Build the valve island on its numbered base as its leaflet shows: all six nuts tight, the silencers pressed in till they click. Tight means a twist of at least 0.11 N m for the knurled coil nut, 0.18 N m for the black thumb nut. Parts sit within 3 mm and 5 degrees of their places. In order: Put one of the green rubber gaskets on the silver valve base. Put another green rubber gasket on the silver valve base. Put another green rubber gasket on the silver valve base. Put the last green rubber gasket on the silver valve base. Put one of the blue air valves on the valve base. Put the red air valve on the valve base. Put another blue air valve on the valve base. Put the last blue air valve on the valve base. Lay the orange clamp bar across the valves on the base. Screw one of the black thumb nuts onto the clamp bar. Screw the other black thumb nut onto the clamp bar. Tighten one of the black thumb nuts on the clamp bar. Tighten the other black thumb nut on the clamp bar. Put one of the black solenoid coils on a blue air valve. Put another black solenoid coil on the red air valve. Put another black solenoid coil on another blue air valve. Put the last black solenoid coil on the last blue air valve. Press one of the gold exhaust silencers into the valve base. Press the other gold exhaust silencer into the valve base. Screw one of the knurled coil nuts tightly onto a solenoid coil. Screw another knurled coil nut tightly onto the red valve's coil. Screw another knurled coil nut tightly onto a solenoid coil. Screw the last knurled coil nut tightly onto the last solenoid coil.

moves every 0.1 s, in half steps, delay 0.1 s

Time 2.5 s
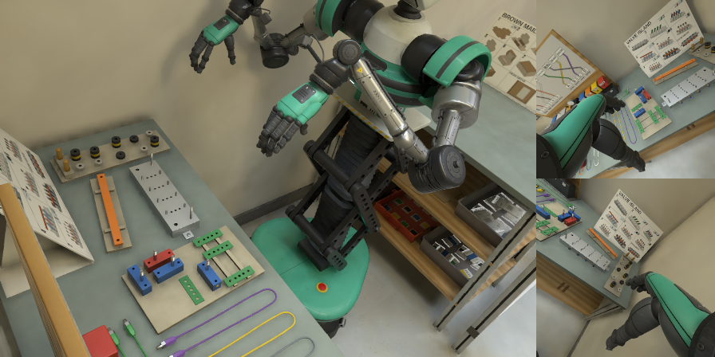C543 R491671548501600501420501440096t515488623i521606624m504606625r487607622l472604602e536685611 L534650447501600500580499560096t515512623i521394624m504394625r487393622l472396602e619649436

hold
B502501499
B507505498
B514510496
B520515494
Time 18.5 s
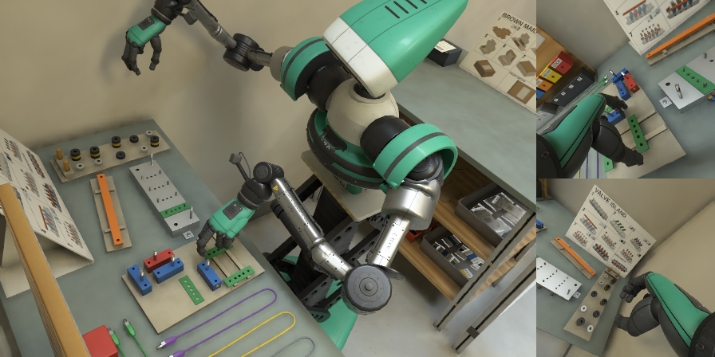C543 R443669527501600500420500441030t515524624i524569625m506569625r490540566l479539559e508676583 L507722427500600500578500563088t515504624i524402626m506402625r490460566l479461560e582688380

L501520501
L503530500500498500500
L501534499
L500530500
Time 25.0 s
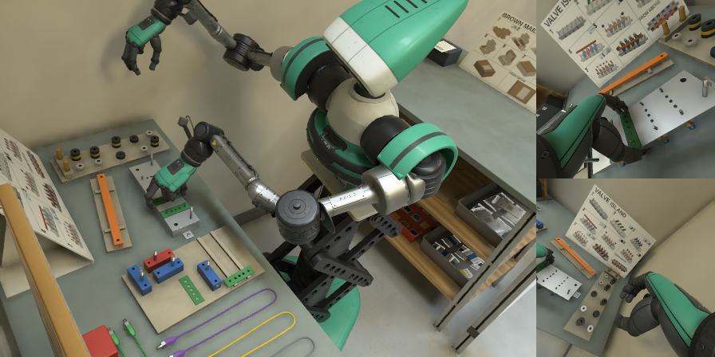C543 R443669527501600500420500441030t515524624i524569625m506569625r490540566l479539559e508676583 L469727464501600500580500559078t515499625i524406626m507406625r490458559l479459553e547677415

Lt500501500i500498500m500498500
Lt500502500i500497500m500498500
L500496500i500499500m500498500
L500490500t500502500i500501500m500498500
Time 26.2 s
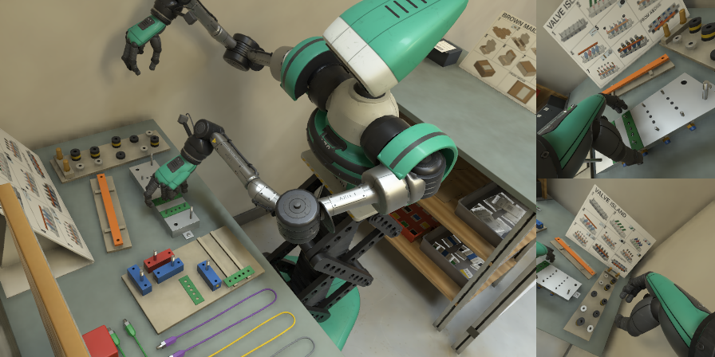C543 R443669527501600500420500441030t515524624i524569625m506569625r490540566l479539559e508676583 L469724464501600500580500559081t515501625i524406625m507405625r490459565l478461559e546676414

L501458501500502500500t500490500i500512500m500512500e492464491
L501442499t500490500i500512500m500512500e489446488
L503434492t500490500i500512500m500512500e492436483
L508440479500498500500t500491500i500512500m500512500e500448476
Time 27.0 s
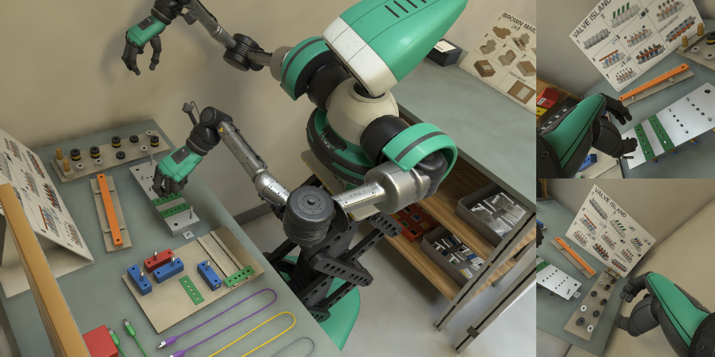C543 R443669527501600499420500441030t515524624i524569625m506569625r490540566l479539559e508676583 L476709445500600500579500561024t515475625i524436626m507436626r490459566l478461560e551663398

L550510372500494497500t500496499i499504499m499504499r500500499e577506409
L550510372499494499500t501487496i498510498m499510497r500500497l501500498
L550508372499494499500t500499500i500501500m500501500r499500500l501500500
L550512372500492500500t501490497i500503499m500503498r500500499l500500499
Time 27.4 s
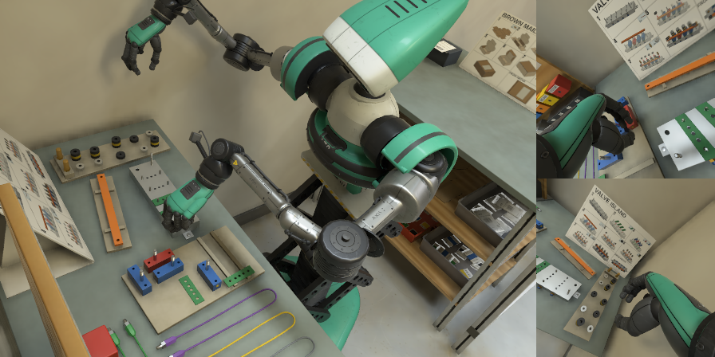C543 R443669527501600499420500441030t515524624i524569625m506569625r490540566l479539559e508676583 L486711419500600500576500565009t515466623i523442625m506442624r490460565l479461559e568665380

L548512377500494500500t500504501i501496501m500496501r500500502l500500501
L543518389500494500500t500502501
L531532421
L520544453
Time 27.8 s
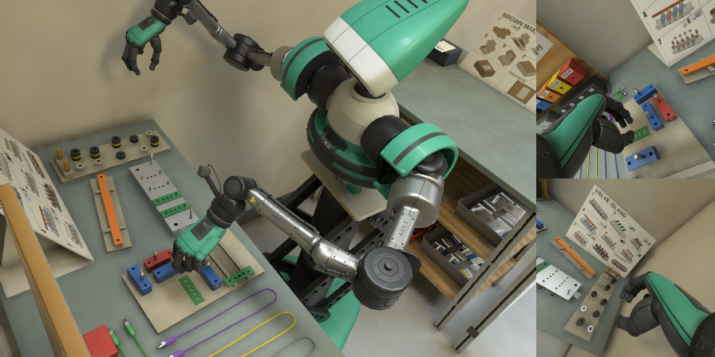C543 R443669526501600500420500441030t515524624i524569625m506569625r490540566l479539559e508676583 L493716399500600501574499567014t515468624i524439625m506439625r490459566l479461559e584667371

L508542482
L502530493
hold
L500504500
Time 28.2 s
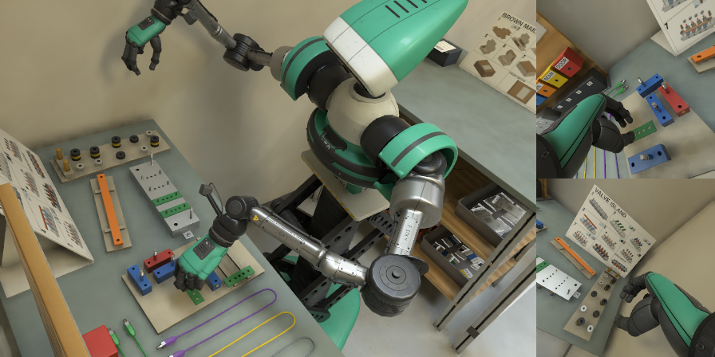C543 R443669527501600500420500441030t515524624i524569625m506569625r490540566l479539559e508676583 L494722397500600500574500567014t515468624i524439625m506439625r490459566l479461559e587669371

hold
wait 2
L499510501499498499500
L499520501
L499532501
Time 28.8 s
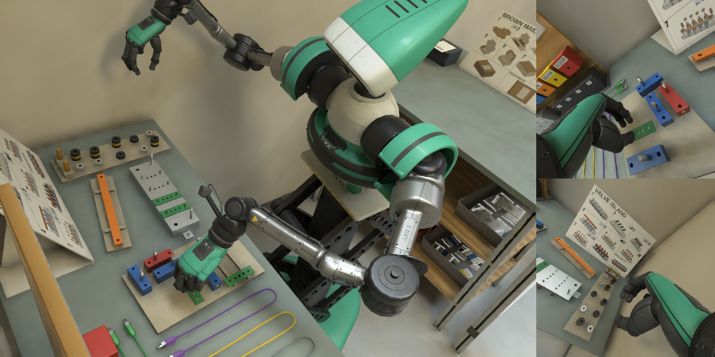C543 R443669527501600500420500441030t515524624i524569625m506569625r490540566l479539559e508676583 L493724398501600500573499568014t515468624i524439625m506439625r490459566l479461559e586670371

L500536500e497508503
L500530500
L500518500
L500510500
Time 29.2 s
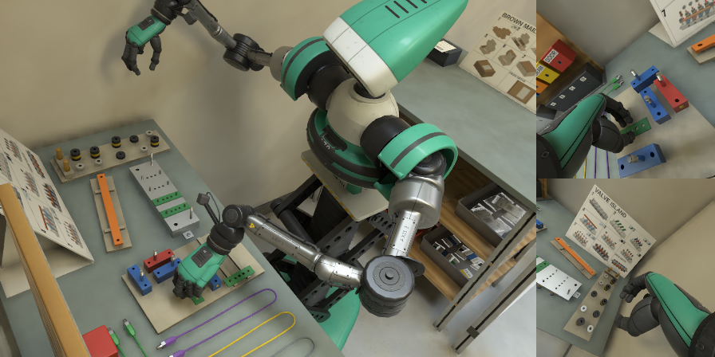C543 R443669527501600500420500441030t515524624i524569625m506569625r490540566l479539559e508676583 L493730398501600500573499568014t515468624i524439625m506439625r490459566l479461559e585671372

hold
hold
hold
Lt500497500i500503500m500502500
Lt500495500i500505500m500504500
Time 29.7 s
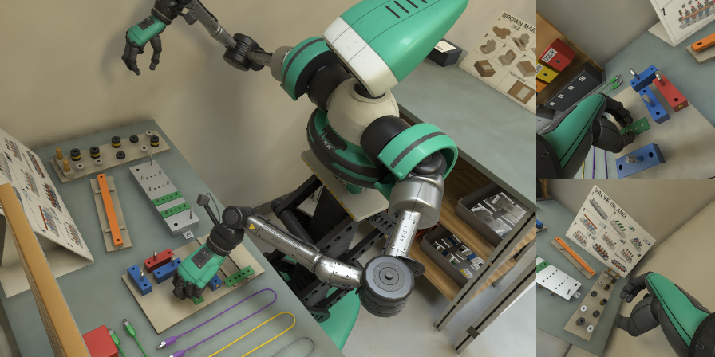C543 R443669527501600500420500441030t515524624i524569625m506569625r490540566l479539559e508676583 L493730398501600500573500568013t515467624i524440625m506439625r490459566l479461559e585672372

Li500505500
Lt500494500i500505500m500499500
Lt500494500i500505500m500499500
Lt500498500i500506500
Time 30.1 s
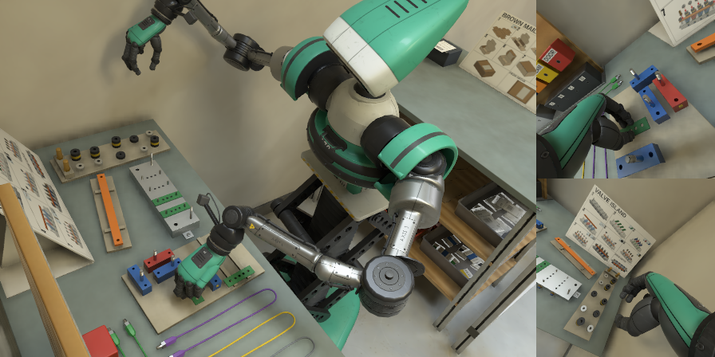C543 R443669527501600500420500441030t515524624i524569625m506569625r490540566l479539559e508676583 L493730398501600500573500568008t515465626i524445626m506440625r490459566l479461559e585672372

Lt501494498i499502499m500503500r500500499
Lt501492497i499502498m500504499r500500497l500500498
Ll501500497
Lr500500497
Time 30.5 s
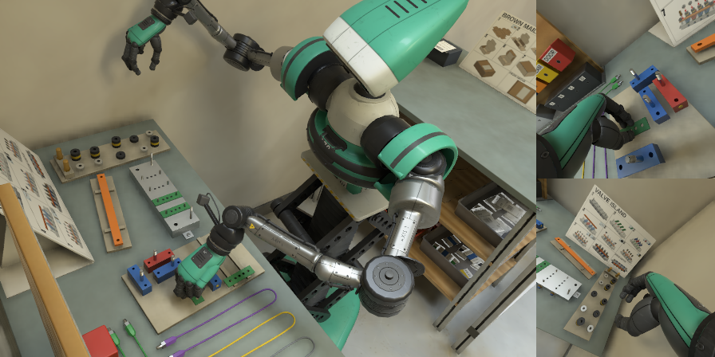C543 R443669527501600500420500441030t515524624i524569625m506569625r490540566l479539559e508676583 L493730398501600500573500568008t515465625i524445625m506441626r490460564l479461557e585672372

Lr500500497l501499497
L500502500
L500498500r500500497
L501492499r500499498l500499498
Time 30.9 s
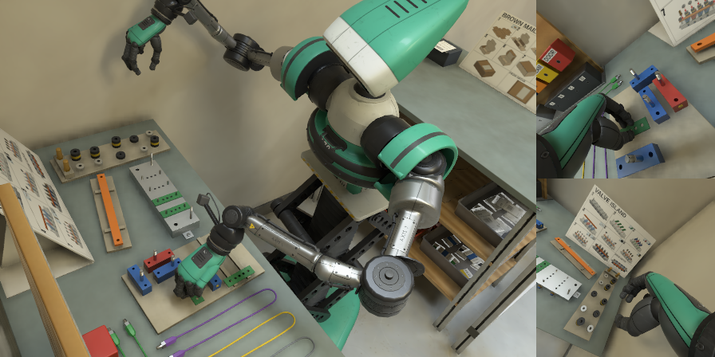C543 R443669527501600500420500441030t515524624i524569625m506569625r490540566l479539559e508676583 L493730398501600500573499568008t515465625i524445625m506440626r490459560l479460555e585672372

L501474499
L500456500
L500440500
L501434501
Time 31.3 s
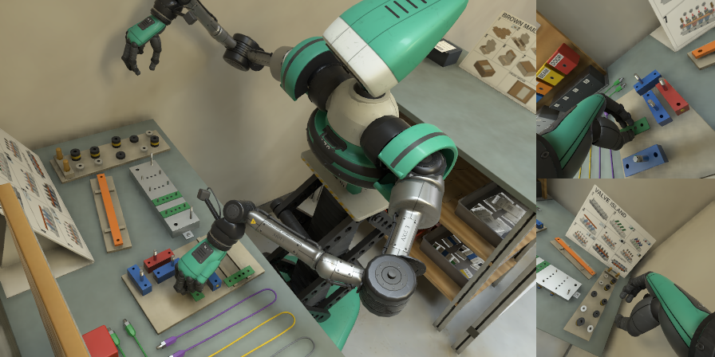C543 R443669527501600500420500441030t515524624i524569625m506569625r490540566l479539559e508676583 L493722398501600500573500568008t515465625i524445625m506440626r491459560l479459553e586669371

L498430504500502500500e496470496
L494436511500506500500e492470497
L487456530500518500500
L477478555500532500500
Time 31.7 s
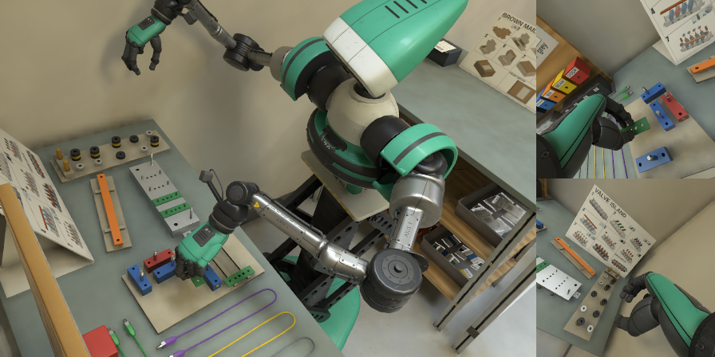C543 R443669527501600500420500441030t515524624i524569625m506569625r490540566l479539559e508676583 L492710400500600500577500564008t515465625i524445625m506440626r491459560l479459553e584664370

L468496575500544500500
L463508587500552500500
L459516593500556500500
L459516593500556500500e458504525
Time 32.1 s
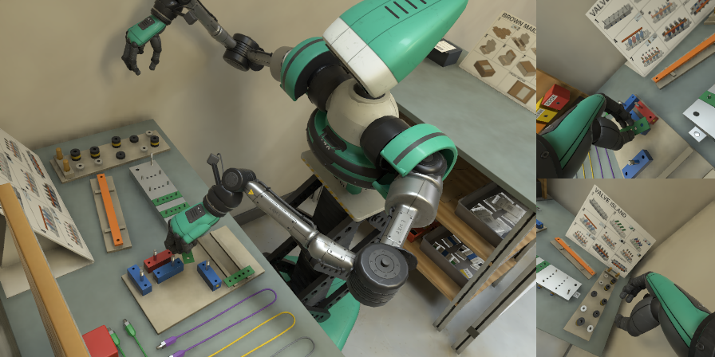C543 R443669527501600500420500441030t515524624i524569625m506569625r490540566l479539559e508676583 L484711420501600499596499529008t515465625i524445625m506440626r491459560l479459553e577666374

L459516593500556500500e455502527
L461516594500556500500e453504531
L461516594500556500500
L459514593501556501500
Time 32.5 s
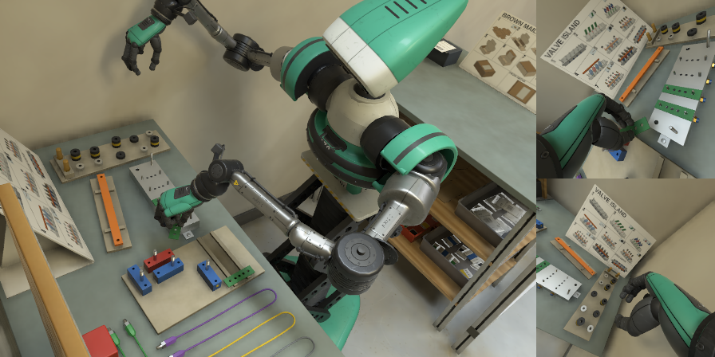C543 R443669527501600500420500441030t515524624i524569625m506569625r490540566l479539559e508676583 L477714436501600499600499495008t515465625i524445625m506440626r491459560l479459553e567666381

L459516593501556501500
L459516595501556501500
L459516595501556501500
L459516593501554501500
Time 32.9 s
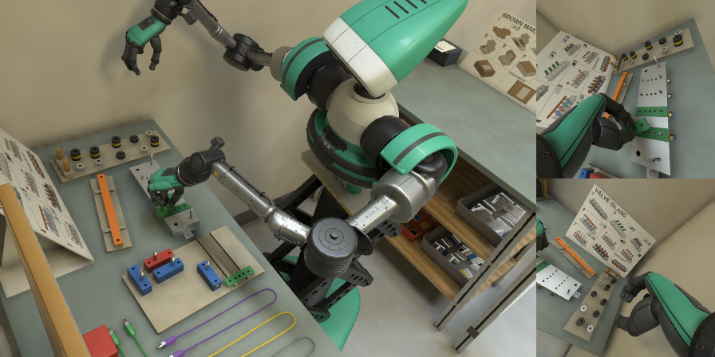C543 R443669527501600500420500441030t515524624i524569625m506569625r490540566l479539559e508676583 L469717456501600499590499457008t515465625i524445625m506440626r491459560l479459553e557669392

L460516590500554500500
L463514584500550500500
L472510565501538501500e464504565
L484508542501524501500
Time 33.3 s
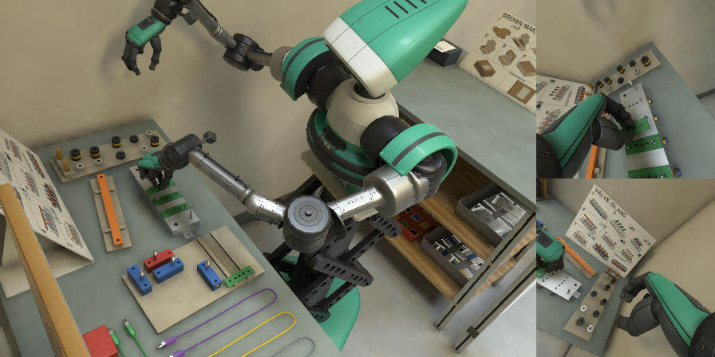C543 R443669527501600500420500441030t515524624i524569625m506569625r490540566l479539559e508676583 L462720473501600499571499429008t515465625i524445625m506440626r491459560l479459553e547671407

L492504518501512501500
hold
hold
hold
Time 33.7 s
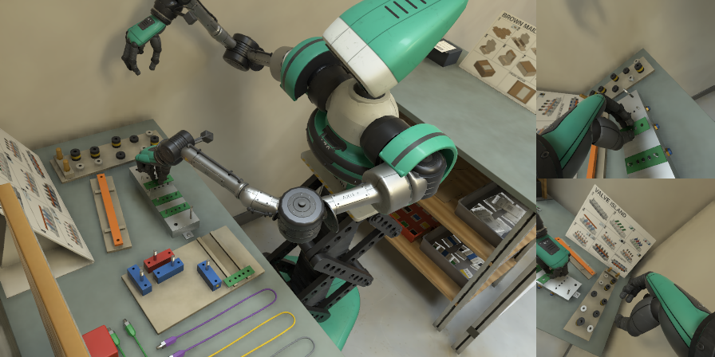C543 R443669527501600500420500441030t515524624i524569625m506569625r490540566l479539559e508676583 L461720475500600500567500426008t515465625i524445625m506440626r491459560l479459553e546671410

hold
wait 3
L501502499500502500500
L501508499
L501514499
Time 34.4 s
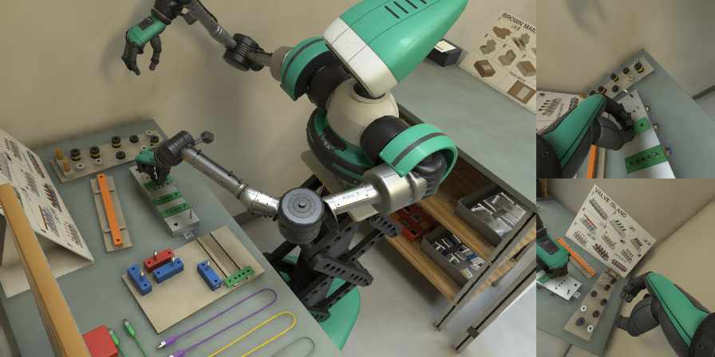C543 R443669527501600500420500441030t515524624i524569625m506569625r490540566l479539559e508676583 L462721475500600500566500425008t515465625i524445625m506440626r491459560l479459553e546671410

L501516499
L500516500
L500514500
L501510501
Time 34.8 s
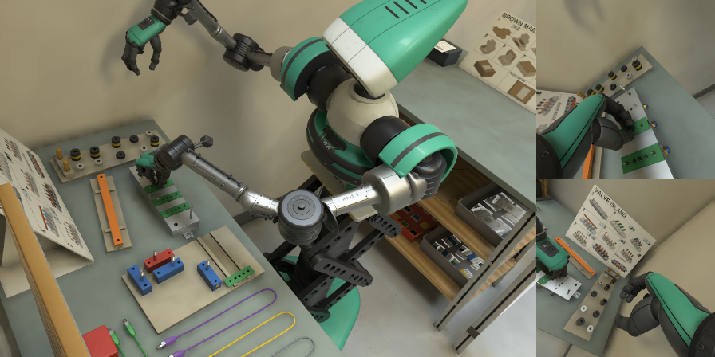C543 R443669527501600500420500441030t515524624i524569625m506569625r490540566l479539559e508676583 L462724475500600500566499425008t515465625i524445625m506440626r491459560l479459553e547673411

L500506500
L500502500
hold
hold
hold
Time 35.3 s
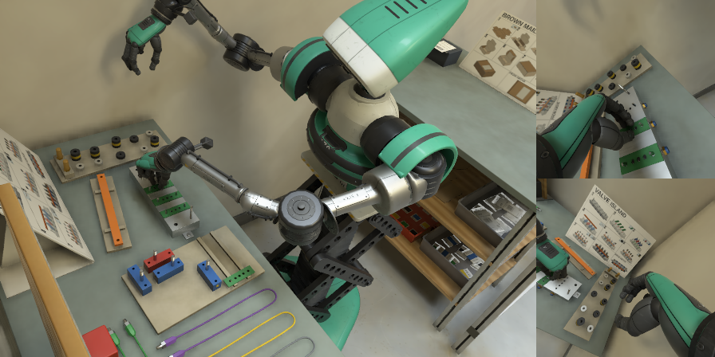C543 R443669527501600500420500441030t515524624i524569625m506569625r490540566l479539559e508676583 L462725475500600500566500425008t515465625i524445625m506440626r490459560l479459553e547673411

L500500500t501493498i499502499r499500500l500500501
L500498500t501497499i499499500m500501499r499500502
Lt501501499i500495500m500499499r500502504l500500503
Lt500503499i500494500l500501503
Lm500499500r500501503l500500503
Lr500500502l500500502
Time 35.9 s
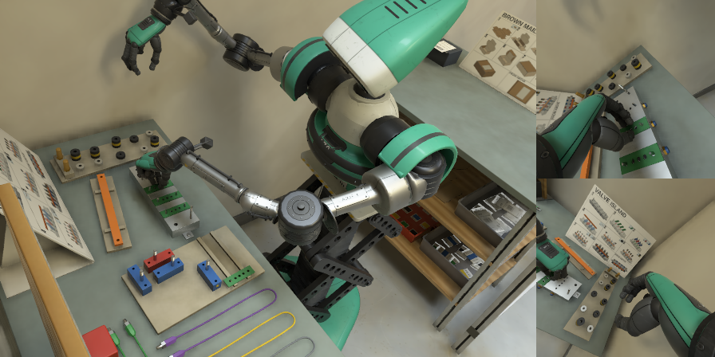C543 R443669527501600500420500441030t515524624i524569625m506569625r490540566l479539559e508676583 L461725475500600500566500425013t515467624i524439625m506439625r490461564l478460557e547673411

Lr500500502l500500502
hold
L500494500r500499501
L501486499l500501501
L501470499
